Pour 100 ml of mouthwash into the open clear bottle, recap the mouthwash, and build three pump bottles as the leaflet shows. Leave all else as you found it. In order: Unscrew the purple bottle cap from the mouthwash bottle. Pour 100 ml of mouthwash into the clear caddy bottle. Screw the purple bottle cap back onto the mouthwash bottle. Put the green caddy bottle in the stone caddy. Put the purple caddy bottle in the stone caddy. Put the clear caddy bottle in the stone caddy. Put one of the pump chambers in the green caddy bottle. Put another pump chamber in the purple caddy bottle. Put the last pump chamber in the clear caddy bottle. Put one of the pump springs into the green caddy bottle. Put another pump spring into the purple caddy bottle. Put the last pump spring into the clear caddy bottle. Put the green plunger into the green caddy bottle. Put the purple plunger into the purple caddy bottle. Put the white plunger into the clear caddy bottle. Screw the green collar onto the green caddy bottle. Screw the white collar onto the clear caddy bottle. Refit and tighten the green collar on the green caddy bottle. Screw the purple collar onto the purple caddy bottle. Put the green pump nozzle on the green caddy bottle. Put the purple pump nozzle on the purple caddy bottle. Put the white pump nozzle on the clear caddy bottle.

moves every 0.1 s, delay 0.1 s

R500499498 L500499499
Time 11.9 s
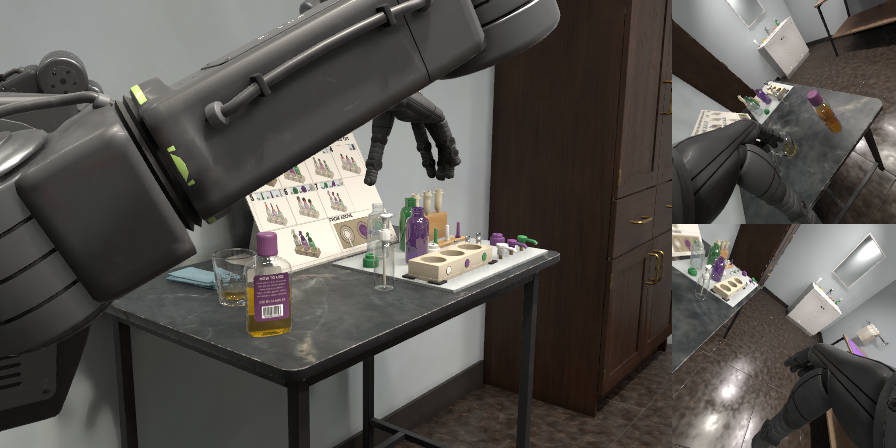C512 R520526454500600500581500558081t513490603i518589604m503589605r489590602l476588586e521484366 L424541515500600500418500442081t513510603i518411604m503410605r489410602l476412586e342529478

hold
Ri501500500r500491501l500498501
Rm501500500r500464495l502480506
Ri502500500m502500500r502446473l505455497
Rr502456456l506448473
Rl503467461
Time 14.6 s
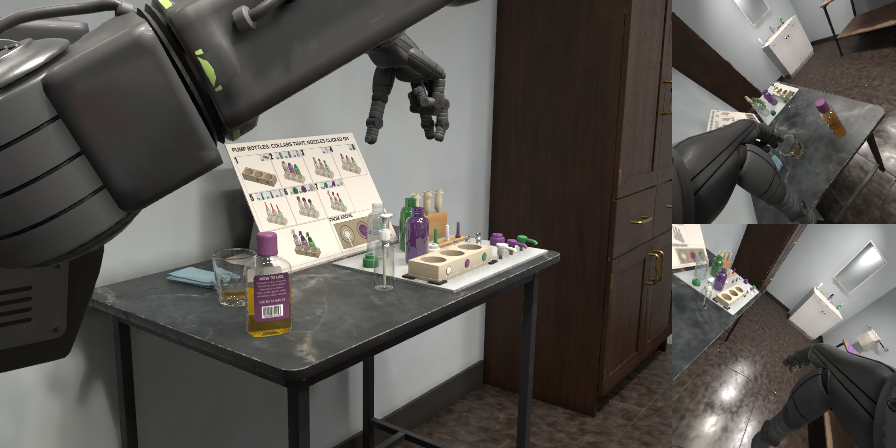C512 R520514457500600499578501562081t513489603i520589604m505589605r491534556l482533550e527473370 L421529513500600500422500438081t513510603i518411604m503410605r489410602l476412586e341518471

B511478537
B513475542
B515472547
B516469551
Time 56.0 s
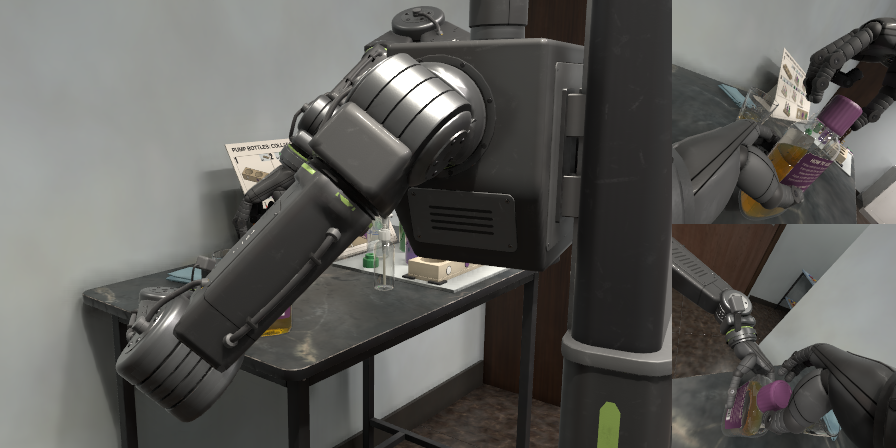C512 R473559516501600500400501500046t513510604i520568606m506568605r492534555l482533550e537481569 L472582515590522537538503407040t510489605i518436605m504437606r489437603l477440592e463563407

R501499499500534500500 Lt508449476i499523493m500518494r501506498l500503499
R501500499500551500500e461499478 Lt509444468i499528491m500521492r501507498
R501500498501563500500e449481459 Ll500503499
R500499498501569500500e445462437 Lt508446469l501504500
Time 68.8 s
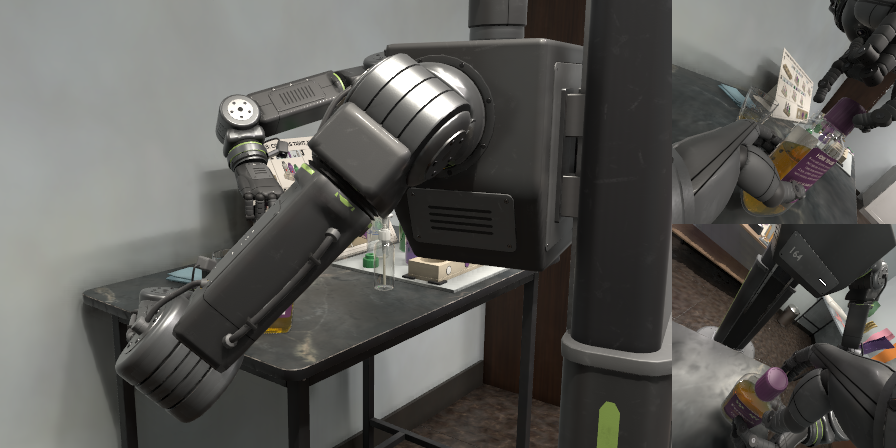C512 R473558517499600496544497410046t512510604i520569605m505569605r492533555l482533550e527497568 L472583515590522538538503407038t512488605i518436605m503437606r489437602l477440592e463563407

R502499499499557498500e538490518 Lt497488498i500503500m500506498r500501500
R502499500498563498500 Lt499482497i500506499m500507498l500499499
R501498500498566498500e538472510 Lt501472493i499511497m500510497r500503499
R501498499498566499500e531465503 Lt504458485i499520495m500514496r501505499l500501500
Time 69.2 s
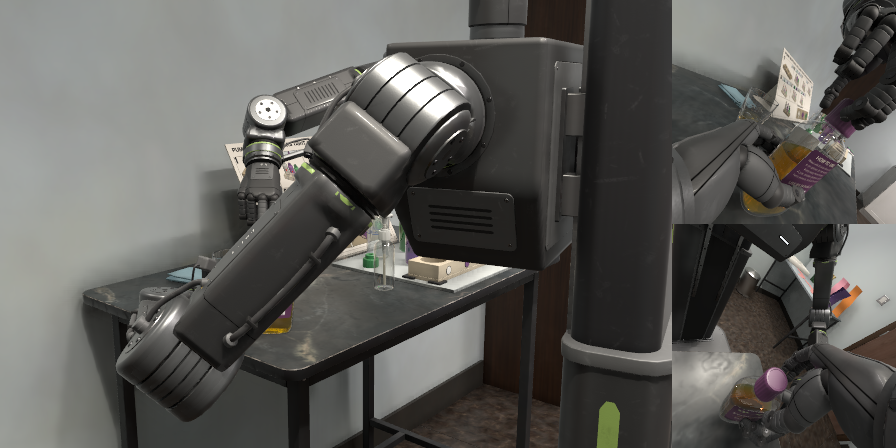C512 R474559517499600498486498401047t512510604i520569605m505569605r492533555l482533550e539493573 L472582515590522537538503407039t511489605i518437605m503437606r489437603l477438592e463563407

R501497498497557499500e522464498 Lt508445470i499528490m501520493r501508498l500504500
R501497497497544500500 Lt508445468i499529489m501520492
R501498497498534500500 Lt508446469
R501499498499528500500e488449472 Lt506449473i500528491l501504500
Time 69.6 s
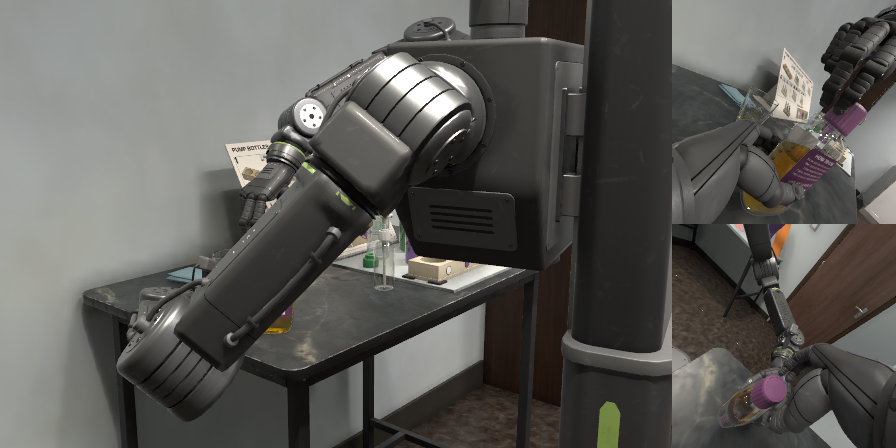C512 R473559517499600497431497427047t512510604i520569605m505569605r492533555l482533550e544480571 L472583515590522537538503407037t512486605i515437605m503437606r489438602l476439592e463563407

R502499498499527499500e489457474 Lt504454479i503522494m501517494r500506499
R504500497499533498500e502501501 Lt503461485i503518496m501515495r500504499l501502500
R503499497498545498500e509545523 Lt501468490i502513497m501512496r500503499
R499498500499557499500e503559527 Lt500477495i501508499m501510497r500502500l500501500
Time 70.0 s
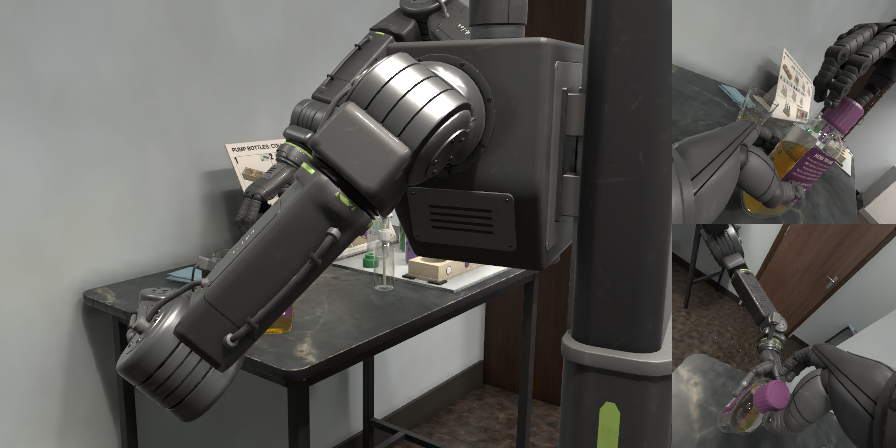C512 R475559516501600497412499453047t512509604i520569605m505569605r492533555l482533550e543476569 L472583515590522538538503407038t512487605i517437605m503437606r489438602l477440592e463563407

R496495504499565501500 Lt498486498i501504500m501508498r500501500
R496495503500555502500 Lt498488499i500503500m500507499r500501500
R498496500500535502500 Lt499489499i500502500m500506499l500501500
Lt501478496i500508499m500508498
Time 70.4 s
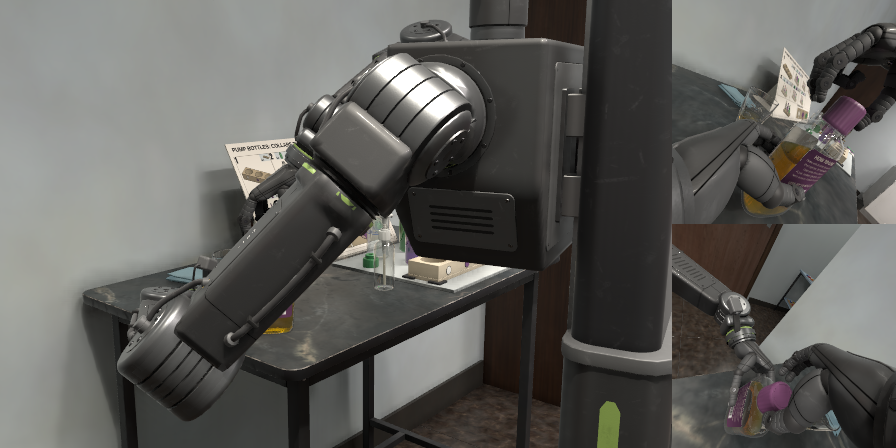C512 R474558517499600496401500514047t512509604i520569605m505569605r492533555l482533550e539487572 L472583516590522538538503407040t511489605i518436605m503437606r489437602l477440592e463563407

Lt504462488i500517496m501512496r501504499
Lt507448474i499526491m501518493r501506498l500503500
Lt509444468i499530489m501520492r501508498
R502500499501500501500t500504500i500497500m500497500 Lt508446469i499529489r500507498
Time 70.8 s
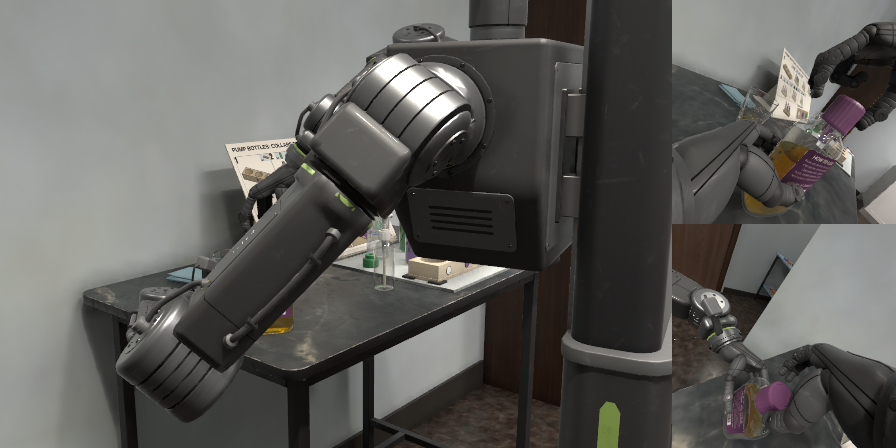C512 R474558517498600496403499523047t512510604i520569605m505569605r492533555l482533550e538487572 L472583515590522537538503407038t511487605i517437605m503437606r490438602l476440592e463563407

R505501497502500503500t500509500i500491500m500491500 Lt507448472i500528490r500506499l501504499
R507502495502500505500t500512500i500488500m500488500 Lt504454479i502522494m501517494r500505499
R506501495502500504500t500501500i500499500m500499500 Lt501461486i504519496m502515495r501503500l501502500
Rt501505499i500499499m500499499r500500499 Lt498469490i504514497m502512496r501502500l500501500
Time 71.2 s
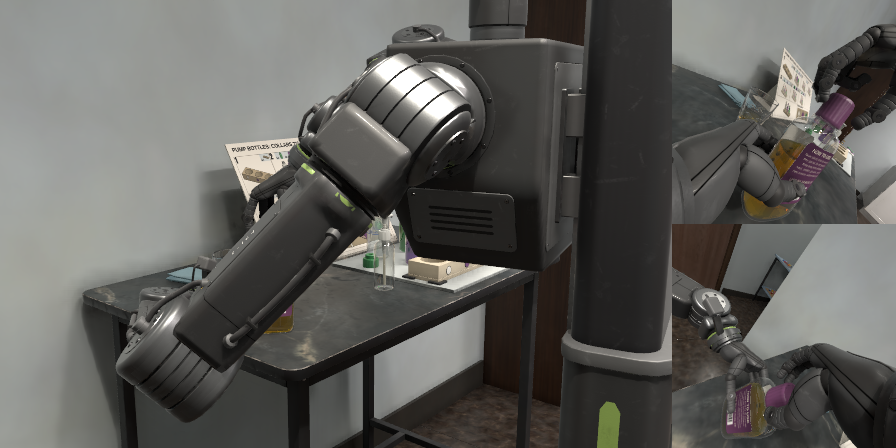C512 R475559516495600498403495522029t512519604i520560605m505560605r492533555l482533550e538488572 L472583515590523537538503407037t514486605i515436605m502437606r489439602l477442591e463563407

R502500498t501508498i500498499m500497498r500500498l501500498 Lt497478495i502509499m501510497r500501500l500501500
R501500499500497500500t501514497i500493499m500493498r500500497 Lt496483496i501506499m500508497r500501500l499501500
R501500500501486500500t501511498e511496504 Lt497486498i500504500m500507498l499500500
R501499500502471501500t500509498m500492499r500500498l501500498 Lt497485498i500507499r500501500
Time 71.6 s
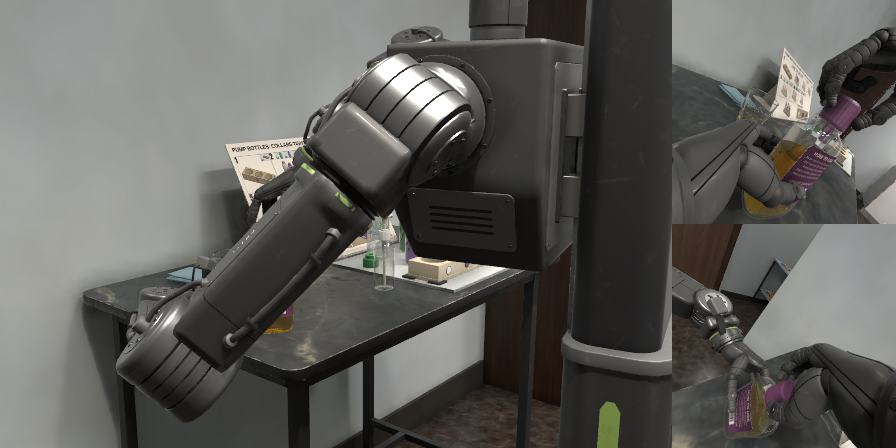C512 R475559516494600498402494521024t513522604i520557604m505561605r492533553l482533548e539489572 L472583515590523538538503407039t512488605i518436605m503437606r489438602l477441592e463563407

R502499500503453500500t499509498i500497500m500491498r500500498 Lt499474494i500513497m501510497r500502500l500501500
R502500500504442500500r500500498l500500498e526488505 Lt503457484i500522494m501515495r500504499l501502500
R502499500503443501500t495510498r500500498l500500498 Lt507444469i499530489m501520493r500507498l501503500
R500498500502450502500i499498500m500492498r500500498 Lt507445468i499531488m501521492
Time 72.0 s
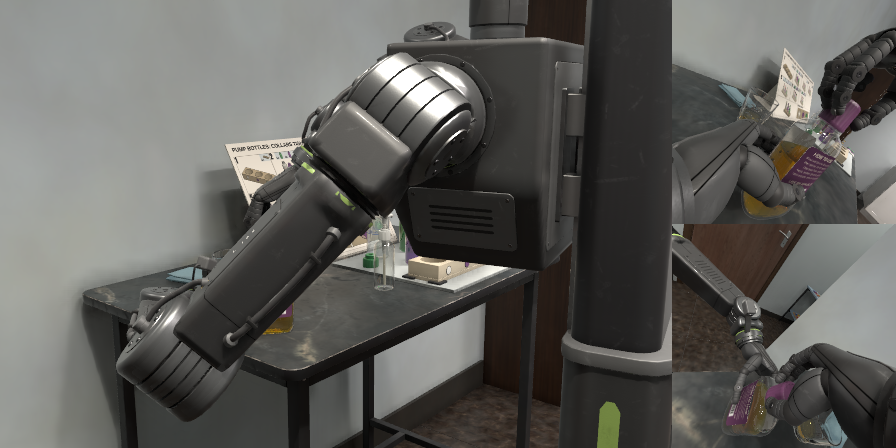C512 R476559516496600499404496471020t517525603i520554604m505559605r492533551l482533546e546485574 L472583515590523538538503408038t513487605i518436605m503437606r489438602l477441592e463563407

R498497501501458503500t495507498i499498499m500491498r500501498l500501498e498479492 Lt506446469l500503500
R496497501502460503500t500507498i500497500m500493499e500514505 Lt503450474i502527492m502519493
R496498500502454503500t500507498e501550516 Lt499456480i499523494m502517494r501504499
R499499500502445502500i500498500m499495499r499501499l500501499e493563515 Lt496464486i499519496m502515495r501503500l500500499
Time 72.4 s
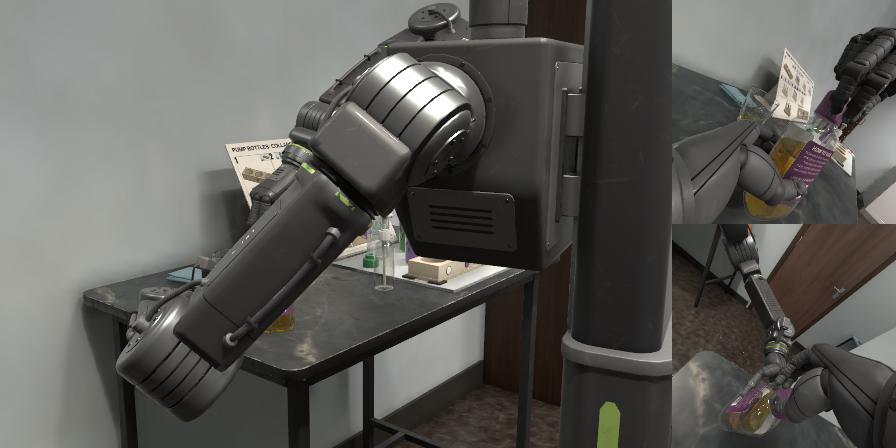C512 R475559516495600500429496430011t515530602i519551604m506555604r492534548l482534544e546485574 L472583515590522538538503408037t516485605i518434605m502437606r489439602l477443592e463563407

R501499500502437501500t497504500 Lt493472491i500515497m502513496r501502500l500499500
R502498499502431501500t497500500i500501500m500497499e467537495 Lt491481495i500510499m502511497r500501500
R501498498502428501500t497497502m500498500r500501500e454522485 Lt493487497i501507499m501510497l501500500
R501497497502429500500t496495502r500501501l500500501e450511479 Lt494488498m501510497
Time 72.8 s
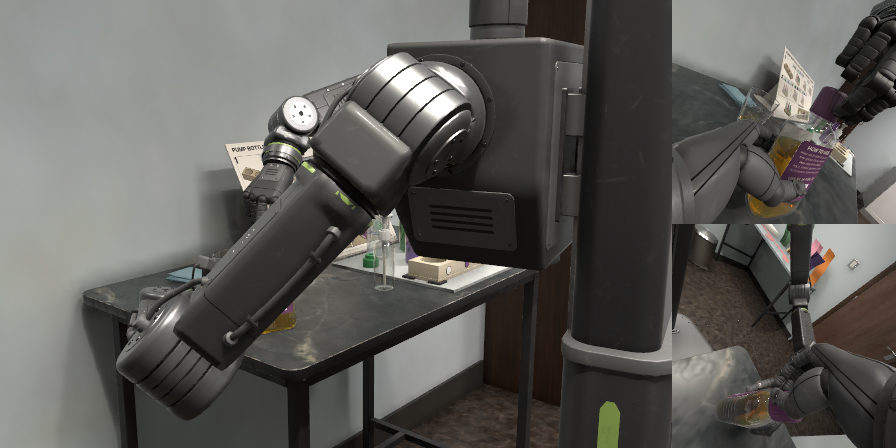C512 R475559517494600501489500401003t516535601i519551604m505552604r491535548l482535543e538499574 L472583516590522538538502408039t514486605i517433605m503436606r489438602l476442592e463563407

R501494497501446500500t497494502i500501501m500500501r500500502l500499502 Lt496480496i500515498m501511497
R501490498r500500503 Lt500463488i499521495m501515495r501504499l500501500
R502484499500486500500t498494501i500503501m500503500r500499503l501499502 Lt505448474i499529491m501519493r501507498l499502500
R502477500t498491501i501504500m500504500r500499506l501499505e498488497 Lt507444468i499530489m501520492l500503500
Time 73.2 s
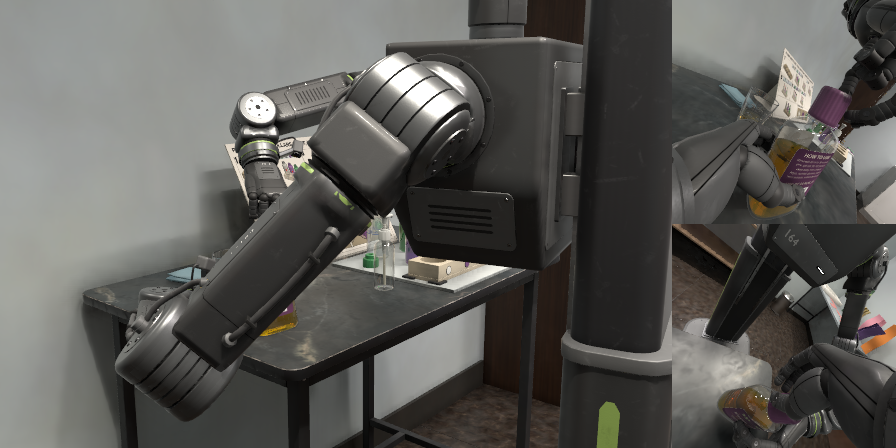C512 R475557516494600498543501410009t514530603i519552605m505552605r491535550l482534545e530499570 L472582515590522537538503407038t511488605i518437605m503438606r489438602l477442592e463563407

R502474500t498491501e500481497
R503473499t498493501e501476496 Lt507447471i498528490
R502480499t499499500 Lt505452477i499523493m500518493r500505499
Rt500501500 Lt503458483i500519495m500516494r500504499l500502500
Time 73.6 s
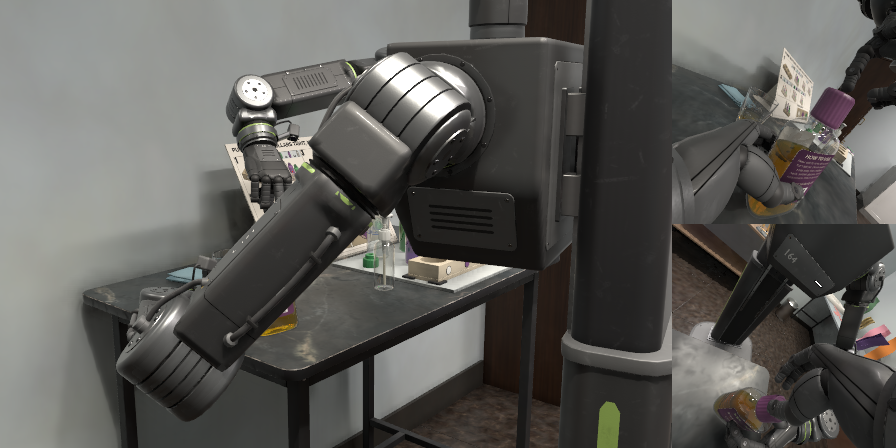C512 R476549516493600498545501411022t512521605i520556605m505556605r492534555l482533550e530493569 L472583515590523537538503407037t511487605i517436605m504437606r489438602l477442592e463563407

Lt502466489i500515497m500513495r500503499
Lt501474494i500510499m501511497r500502500l500501500
Rt500501500 Lt500482497i500506500m501509498r500501500
Lt499486498i500504500m501508498r501500500
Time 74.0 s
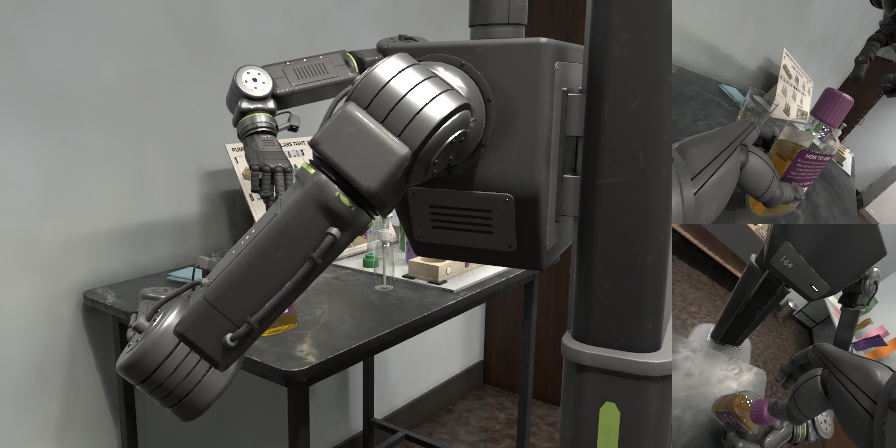C512 R476548516494600498545501411021t512522604i520556605m505556605r491534555l482533550e530492569 L472583515590523538538503407039t511487605i518436606m503437606r489438602l477442592e463563407

Lt500488498i500503499m500507498
Lt501482497i499508498r500501500
Lt502471493i499514497m500511497r500502500
R500499499 Lt505455483i499522494m500516495r500504499l501502500
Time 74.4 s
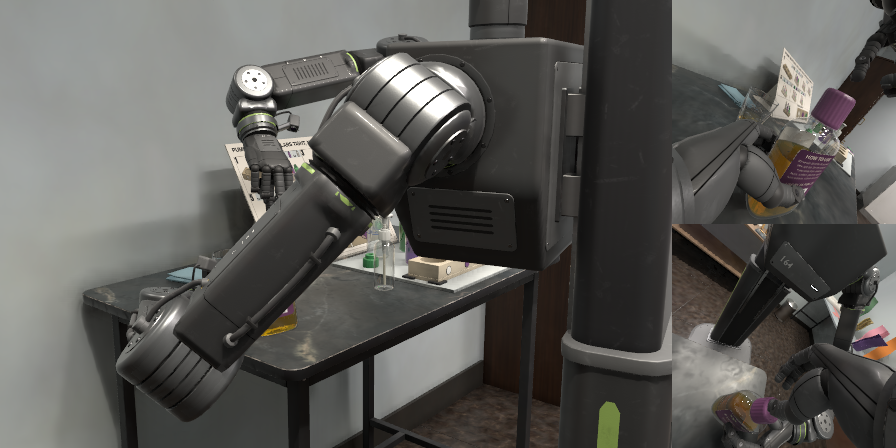C512 R476548516494600498545501411020t512523604i520556605m505556605r491534555l482533550e530492569 L472583515590523538538503407039t511488605i518436605m503437606r490437602l477442592e463563407

Lt508444469i499530489m501520492r500507498l501503500
Lt509444468i499530489
Lt508446470
Lt506451475i501525492m501519493r501505499
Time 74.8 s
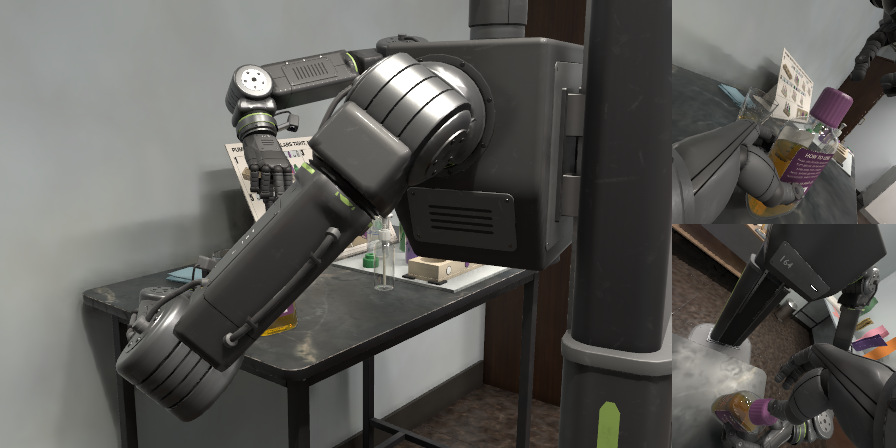C512 R476548516494600498545501411020t512523604i520556605m505556605r491534555l482533550e530492569 L472583515590523538538503407037t512486605i516436605m503437606r489439602l477443592e463563407

Lt503457482i502521495m501516494r501504500l500501500
R502500499500501502500t500494500i500505500m500506500 L501499499500500501500t501464488i501517497m500514495r500502500
R504502499498502507500t500489500i500511500m500511500 L502499499501500503500t500472492i500512498m500512496r500502500
R505504500496503513500t500486500i500514500m500514500 L502499499502500505500t499482496i500508499m500510497r500501500l500500499
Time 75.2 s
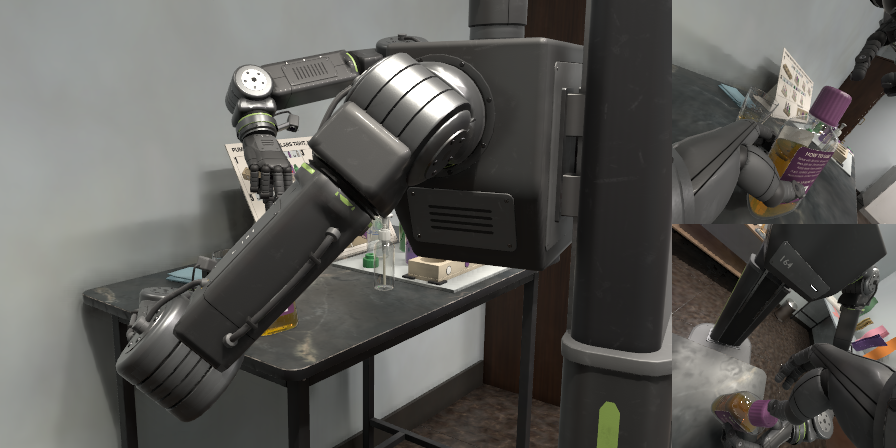C512 R476548516493600498545502411026t512520604i520558605m505559605r491534555l482533550e531492569 L472583515590523538538503407038t513487605i518435605m503437606r489438602l477442592e463563407

R507506500494504518500 L503499499503500507500t498488498i500505500m501508498
R508506501493504521500 L503499499503500507500t499489498i500504499m501507498
R508507500493505522500 L503500499503500508500t500482498i500509499m501508498
R507506500494504519500e533510513 L502500499502500507500t503469492i500515496m500511496r500502499
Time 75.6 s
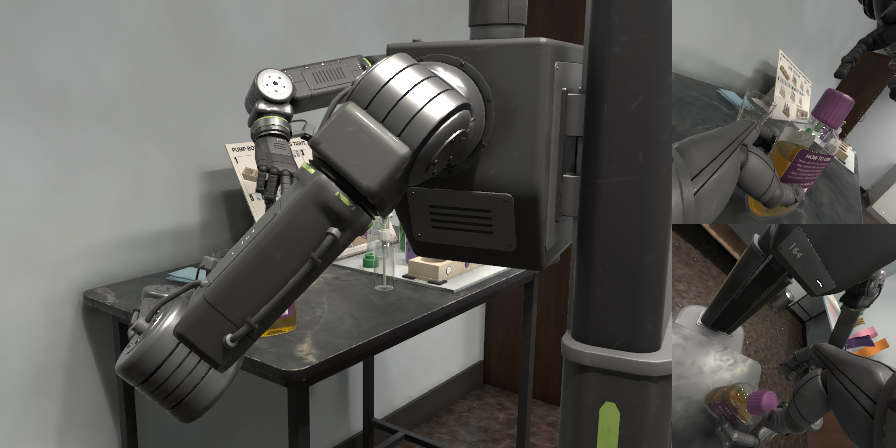C512 R477550516474596492541504409049t512509604i520571605m505571605r491534555l482533550e542496575 L473583515588528538537509408040t511489605i518436605m503437606r489438602l477442591e464563406

R505503500496503513500 Lt506453481i499524493m500516494r500505499l500502500
Lt508444468i499531489m501520492r500507498l500503500
R501500499
L501499499t507446470i500530489r501506499l501503500
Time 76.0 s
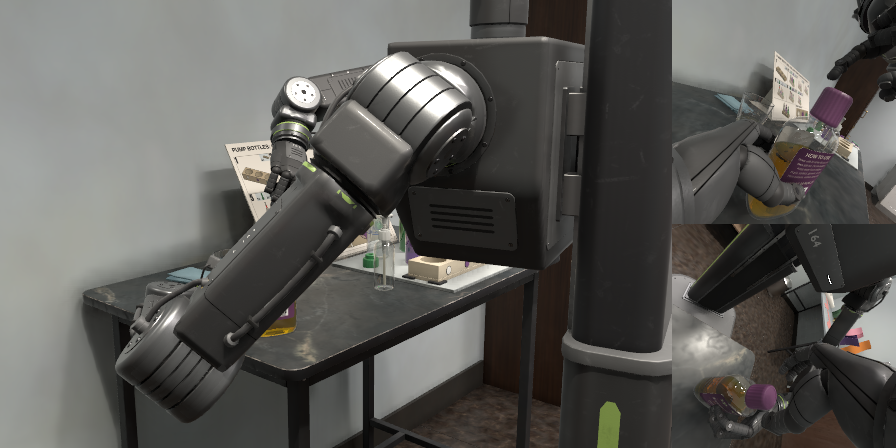C512 R478551516460591489537505407050t512508604i520571605m505571605r491534555l482533550e548497577 L473583515586532539537512408037t513487605i516436605m503437606r489439602l477443591e463563406

Lt505451475i501525492m500518493r501505499l501501500
R501500499500500501500 Lt502461486i501519496m500514496r501503500
R503502499498501506500 Lt500484497i499507499m500505499r500501500
R505504499496503513500 Lt500501500i499500500m501500500r499500500l499500500
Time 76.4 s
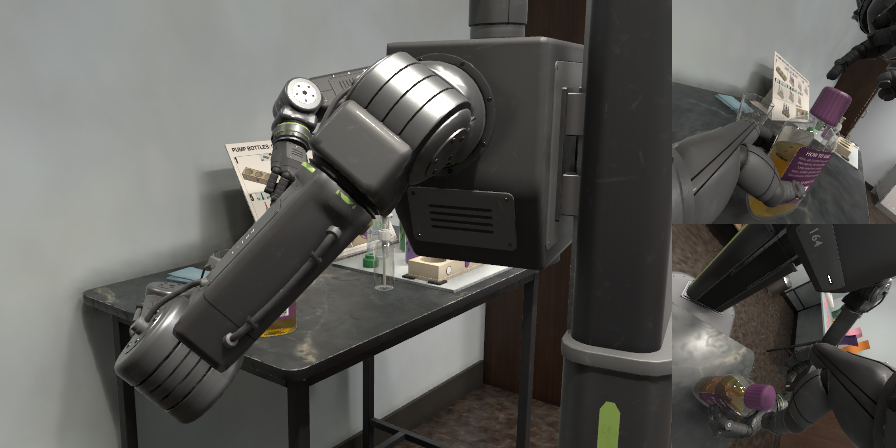C512 R478551516459591489537505407050t512508604i520571605m505571605r491534555l482533550e548498577 L473583515586532539537512408038t513487605i518436606m503437606r489438602l477443591e463563406

R507506500494504519500 Lt500501500i499499500m501499500r499499500l499499500
R508507500493505522500 L501499499t500501500i499498500m501498500r500498500l500498500
R508508500493505523500 L501499499500500498500t500501500i499498500m500498500r500497500l500497500
R507508500493505523500 L502499499499499496500t500504499i499495499m500495499r500495500l500493500
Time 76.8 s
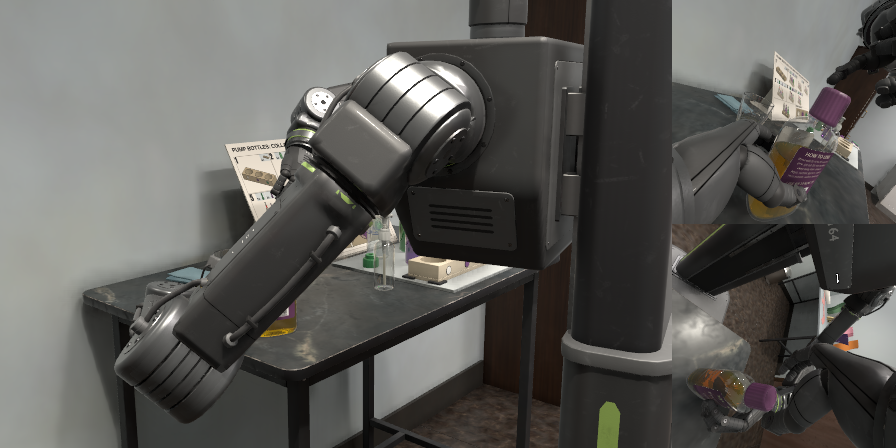C512 R479553516442580486531506405050t512508604i520571605m505571605r491534555l482533550e559503580 L473583515586532539537512408043t513490605i516433606m504435606r489437602l477441591e463563406

R507509499493505523500 L502499499498499494500t500508499i500491500m500491499r500490500l500486500e498499500
R507509499493504523500 L503498499498498493500t500507499i501490500m500491499r501490500l500485500
R507509499493504523500 L503498498497498492500t500503500i502495500m500495500r501494500
R507508499493505523500 L503498498498498493500i501500500m500499500
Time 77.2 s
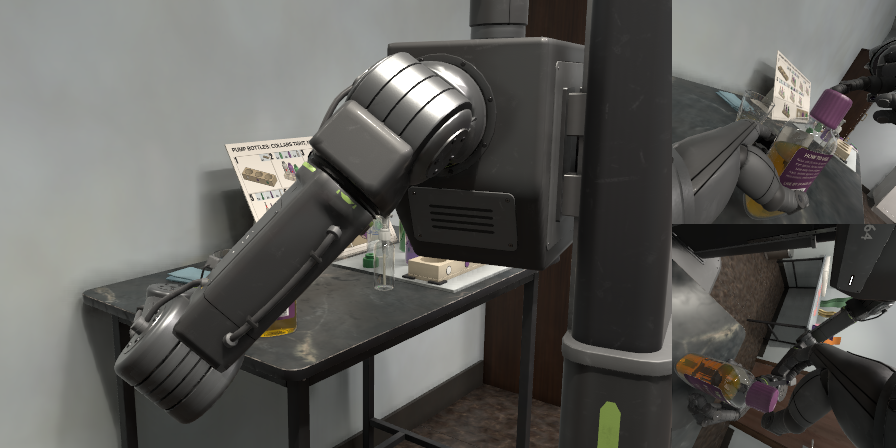C512 R480555516423561483525505403050t512508604i520571605m505571605r491534555l482533550e571511581 L474583515588527539539508408059t513497604i516424605m504426605r489427602l476426592e463563405

R507509499493505523500 L502498499498499494500t500498500i501503500
R506509499493505523500
R505509500494505520500 Lt500499500
R504507500495504517500
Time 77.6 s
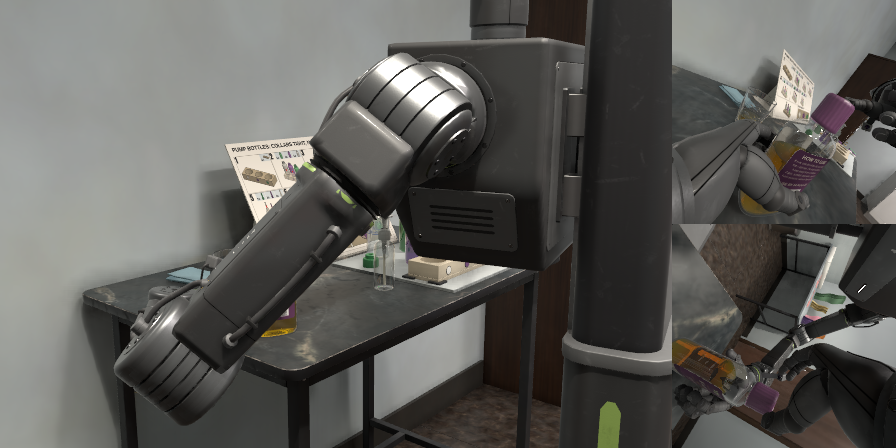C512 R482557516409539483519502402050t512508604i520571605m505571605r491534555l482533550e580520579 L474582515589523540540503408057t513495604i518426605m504426605r490426602l476424591e463563405

R503505500497503512500
hold
hold
hold
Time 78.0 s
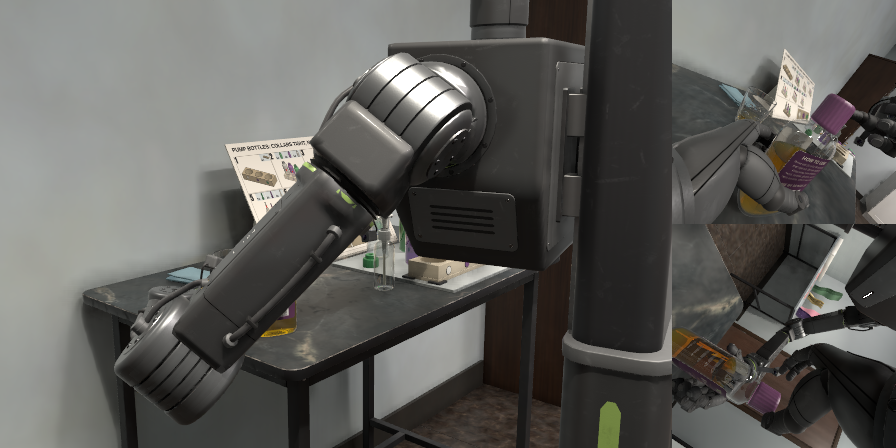C512 R482558516405526485516500401050t512508604i520571605m505571605r491534555l482533550e584525577 L474582515589522540540503408057t513495604i518426605m504426605r490426602l476424591e463563405

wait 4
L500500498
hold
hold
hold
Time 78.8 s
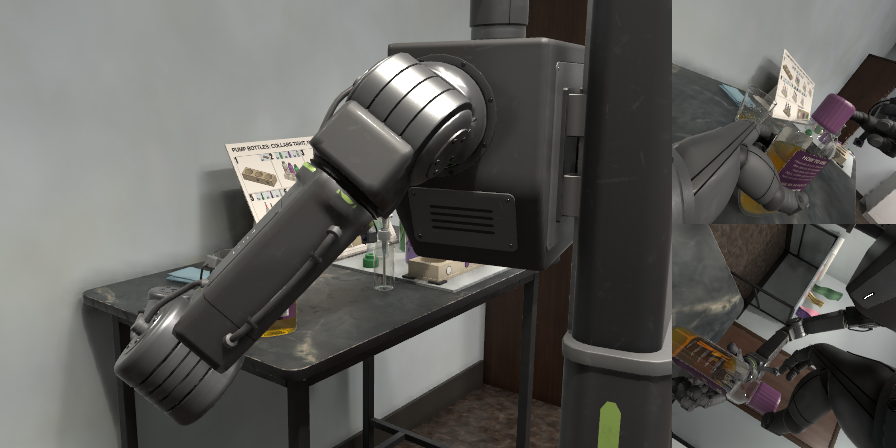C512 R482558516405526485516500401050t512508604i520571605m505571605r491534555l482533550e584525577 L474582515589522540540503408057t513495604i518426605m504426605r490426602l476424591e463563405

R494501498e494508499 L501499499500501500500t500497500i500502500m500502500r500502500l500502500
R487503498e488513499 L502499500t500491500i500508500m500508500r500508500l500508500
R482505497e483516499 Lt500487500i500512500m500512500r500512500l500512500
R481505497e482515499 Lt500489500i500512500m500512500r500511500l500511500
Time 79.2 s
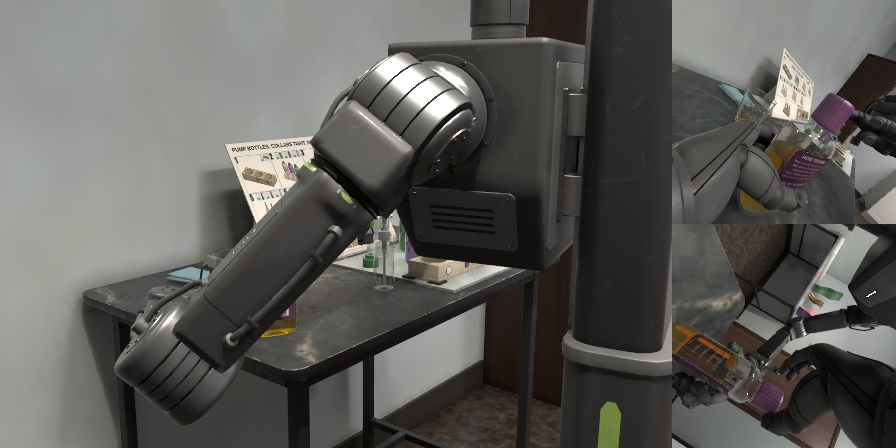C512 R479559516405526484516500401050t512508604i520571605m505571605r491534555l482533550e581528577 L474582515589522539539503408043t513488604i518433606m504433605r490433602l477432592e463563405

R486503498e487511499 Lt501489498i500505499m500501499r500503500l500502500
Lt503467490i499513497m500504498r500502499
L501500499t506450476i499523493m500509496r500501499
L500501499t506450473i499528491m500513496r500508498
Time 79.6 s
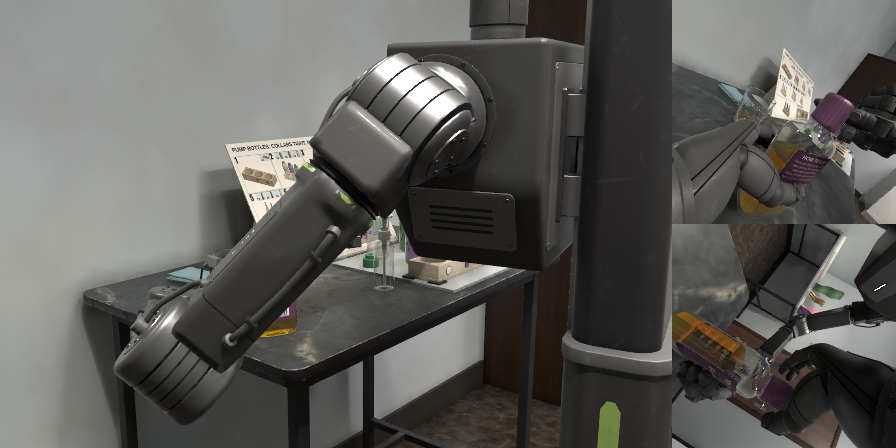C512 R475560515405526485516500401050t512508604i520571605m505571605r491534555l482533550e578531576 L474582515589522539539503408038t514484604i517433605m504433605r489434602l477435592e463563406

Lt506450472i500533489m500519495l500501500
Li500534488m500520494l500505500
Lt505451471
Lt505451473i493530490m500517495r501508499l501503500
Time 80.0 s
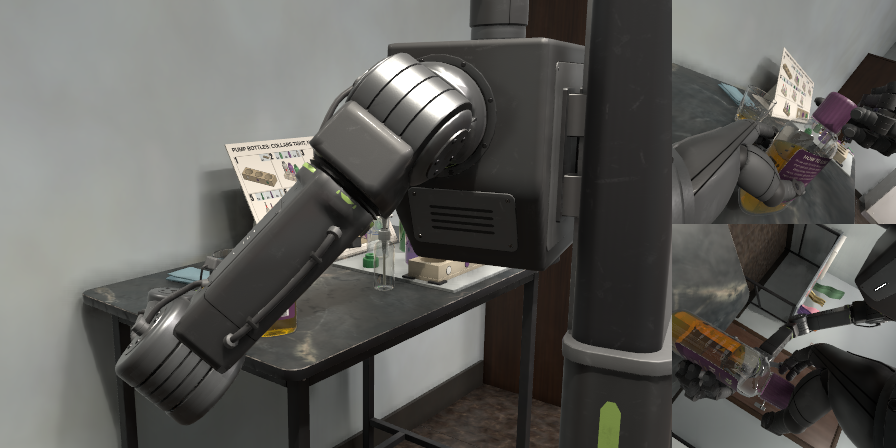C512 R475560515405526485516500401050t512508604i520571605m505571605r491534555l482533550e578531576 L474582515589522539539503408037t514484604i520434605m503435605r489435602l476437592e464563406

Lt503457480i497526493m501514496r501507499
Lt501464486i498521495m501512497r501506499
Rt500507500i500493500m500495500 Lt500470490i498518496m500510498r501505499l501501500
R500499501498500500500t500513500i500488500m500489500 Lt500472492i499517497m500509498r501504499l501500500
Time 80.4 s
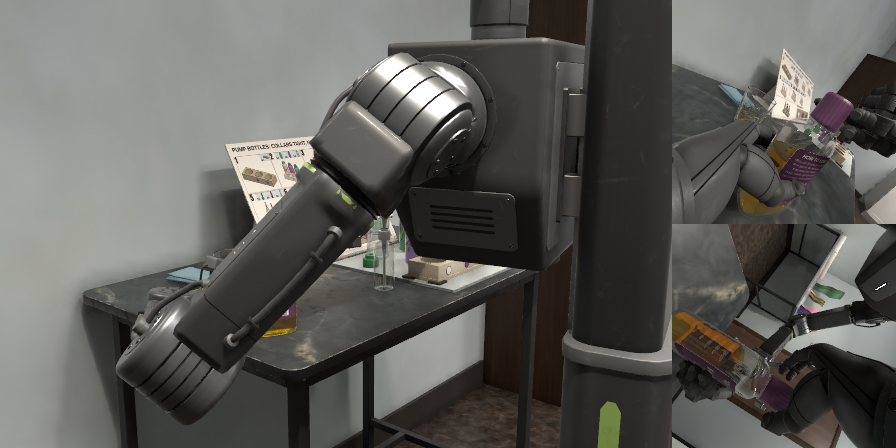C512 R475560515405526485516500401048t512509604i520570605m505570605r491534555l482533550e578531576 L474582515589522539539504408038t513485604i518434605m503434605r489435602l477437592e464563406

Rt500513500i500488500m500488500 Lt500473492
R500499501498500500500t500510500i500490500m500489500 Lt500474492i499516497
Rt501513497i499494499m500495498r500500499 Lt501466488i498520496m501511498
Rt504533486i498484495m499487494r500500497l500500498 Lt504453476i498529491m501515495r501507499l500501500
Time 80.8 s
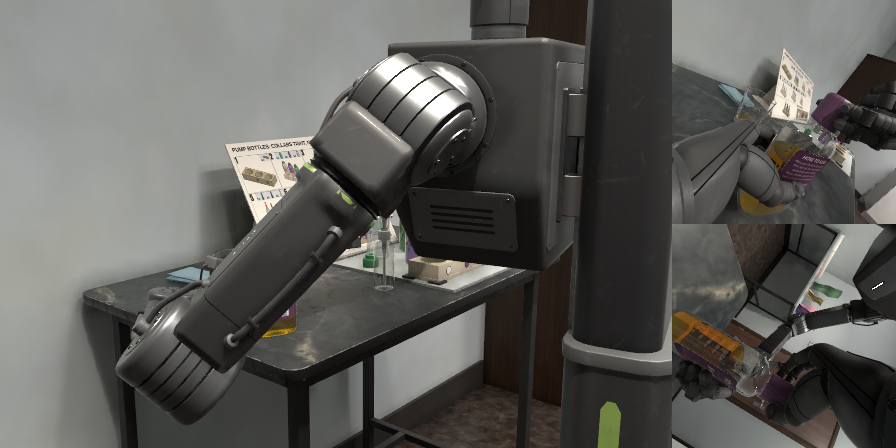C512 R475560516405526484516498401029t512518605i521560606m505560605r492534555l482533550e578532576 L474582515589522539539503408038t513485604i519434605m504434605r490435602l477436592e464563406

Rt508548470i496475489m499478488 Lt506449471i498532489m500517495r501508499l500502500
Rt508547469i496473489m499477488 Lt506447469i499534488m500519494
R501499499500498500500t508548468i497470487m499474487r500500498l501500498
R501499499500495500500r500500498e499506498 Lt506450472i504531490m501518495
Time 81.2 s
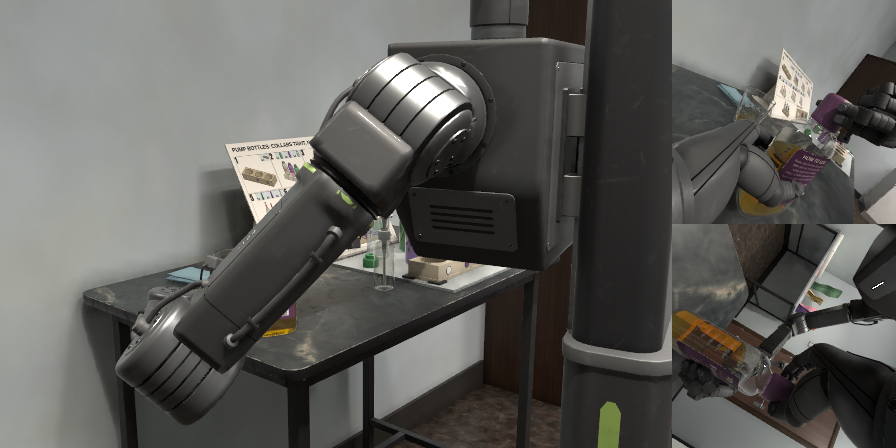C512 R475560516405526484516498401025t511522604i515559605m504559604r492534552l482533547e578532576 L474582515589522539539504408037t513485605i513435605m503435605r490436602l477437592e464563406

R501499500499490499500m500475488r500500498l501500498e497510497 Lt504455478i504527492m501515496r500506499
R501500501500486499500i497471488r500500498l500500498 Lt502461484i502522494m501512497r500505499
R500500503500483500500t507546469r500500498e490516495 Lt499469490i499518496m500510498r500503500
R500500503500482500500t507544472i496472488m497475488r500500498l500500498 Lt498475493i499514497m500508498l499500500
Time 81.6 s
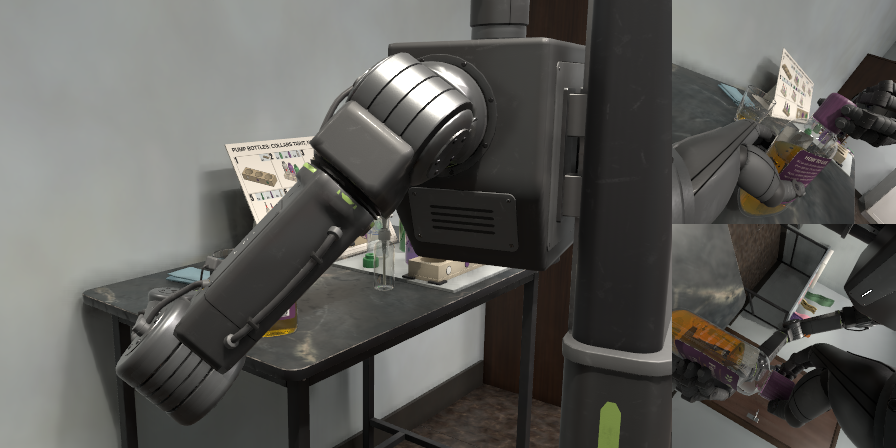C512 R475560516408526471529497404025t513523604i521560605m508560605r492534550l482533545e576535575 L474582515589522539540503408038t514486605i517435605m504435605r490436602l477437592e464563406

R500501502500481500500t506542475i496472489m496475489r500501498l500501498e485520493 L500500499500501500500t497479495i500512498m500507499r500502500
R500501502500481500500t505540477m498476489e482520493 Lt497481496i501510499m500506499l500501500
R500500502501481500500i497472489e480521492 L500500499t497478495i501511498
R500501503501480500500t504538479i497473490r500501499l500501500 Lt499467489i500517496m500509498r500503500
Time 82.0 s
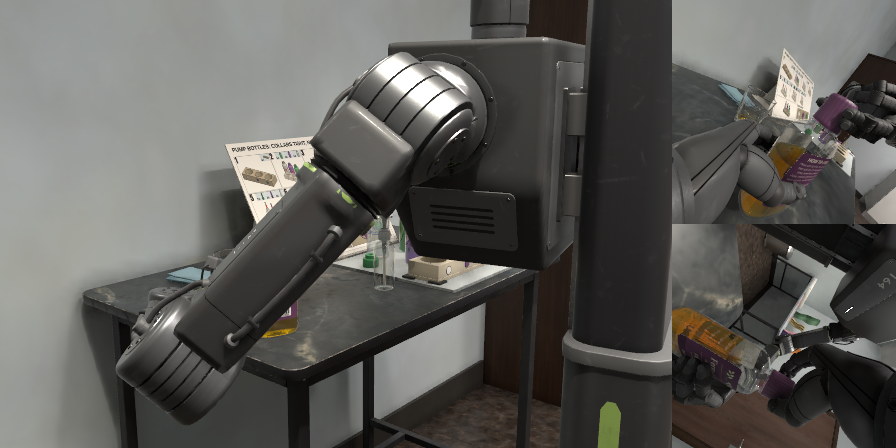C512 R475560516415525453547497412025t513523603i520561606m508560605r492535548l482534543e572541573 L474582515589522539540503408039t514487605i518435605m504436605r490436602l477438592e464563406

R499501503501480500500t504536481i497474490m496477489e474517492 Lt502453478i500526492m500513496r500505499l500502500
R499501502501480500500t504535483i497475491m497478490 Lt505445468i499531489m500517495r500507499l500503500
R499501501500481499500t503534483r500501499 Li499532489l500503500
R500500501500481499500t504537481i497473490 Lm500517495l500503500
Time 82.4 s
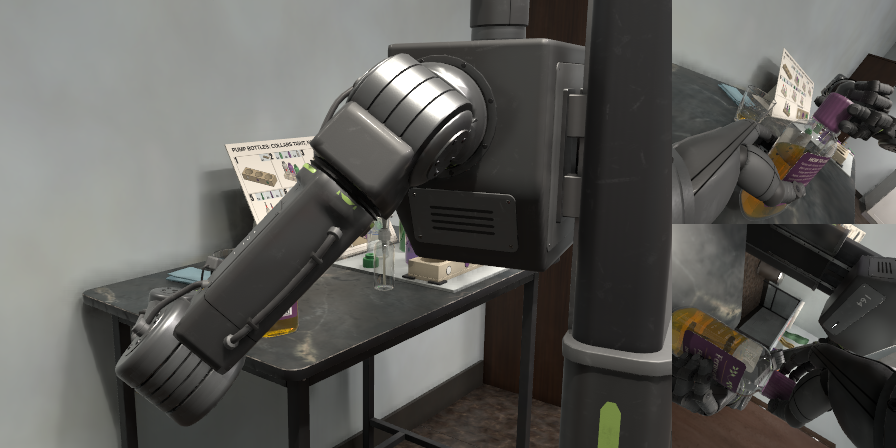C512 R475560516426526437564498423025t513523604i521561606m504560606r492536547l482535543e564546571 L474582515589522539540503408038t513486605i515435605m504436605r489437602l477440592e464563405

R500500501500485499500e476498499 Lt504449472i502530490m500516495
R500501501501490500500t505538480m499477489 Lt501455479i497525492m500514496r500506499
Lt499462485i497521495m500511497r500505499l500502500
Rt505538480i494475490m501479490 Lt497470491i499517497m500509498r500504499
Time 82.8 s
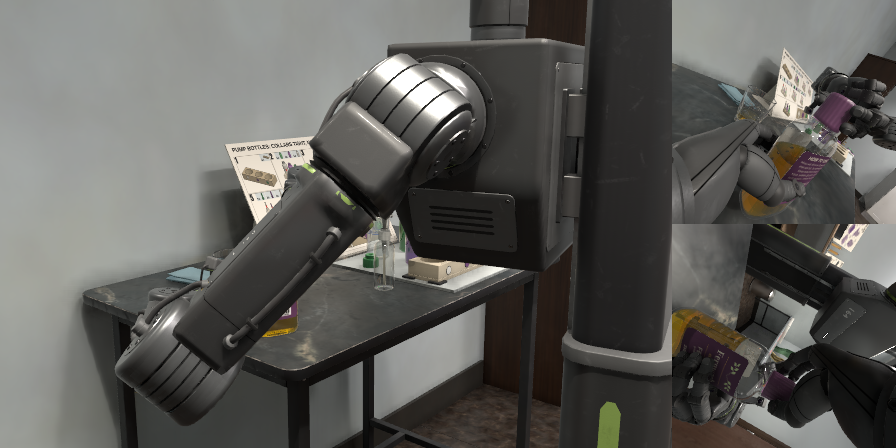C512 R475560516435526428574497433025t512522604i523559606m500558605r492536547l482535543e558545570 L474582515589522539539503408038t514486605i518435605m504435605r490437602l477440592e464563406

Ri495477491m504481491 Lt496478495i500513498m500507499r500502500l500501500
Lt495481495i500512498m500507499
Rt504530488i498482495m501485494 Lt495483496i500511498m500506499l500501500
Rt501511497i498494498m501495498 Lt496477494i500514497m500508498
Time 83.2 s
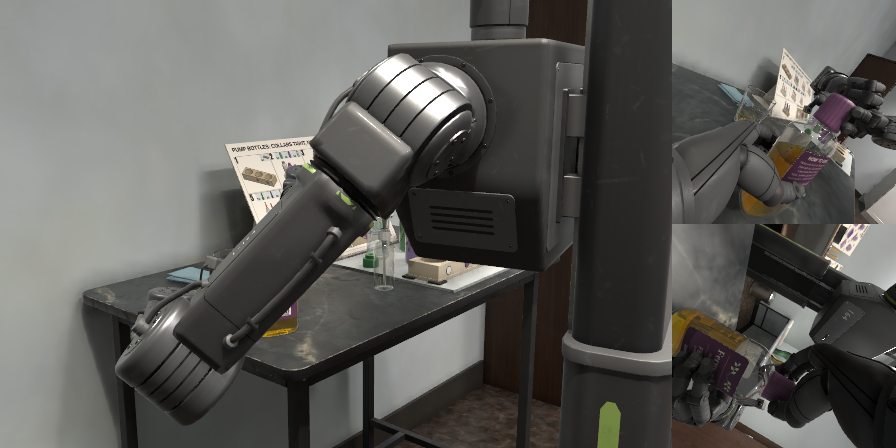C512 R475560516436526428574497433025t512522604i521559605m504559605r492536547l482535543e558545570 L474582515589522539539503408039t513486605i518434606m504435606r489436603l477439592e463563406

Rt500499500i499500500m499500500 Lt499463487i499522495m500512497r501505499
Rt500499500i500501500m499501500 Lt504449473i499531490m500517495r501508498l501503500
Rt500499500i500501500m499501500 Lt505446468i499533488m500519494
Rt500499500i500502500m500502500
